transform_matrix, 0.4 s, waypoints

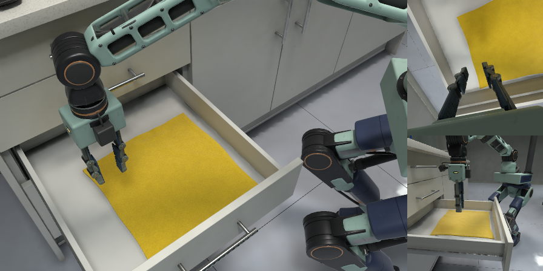R 674 190 638, -1 0 -100, -71 -71 0, 40. Camera 417 641 1302, 9 -65 -76, -99 -13 0
matrix: 0.706 -0.708 -0.006 0.674 -0.708 -0.706 0.003 0.190 -0.007 0.002 -1.000 0.638; gripper: 0.040

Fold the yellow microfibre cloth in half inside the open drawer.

matrix: 0.717 -0.697 0.001 0.663 -0.697 -0.717 -0.005 0.190 0.004 0.003 -1.000 0.502
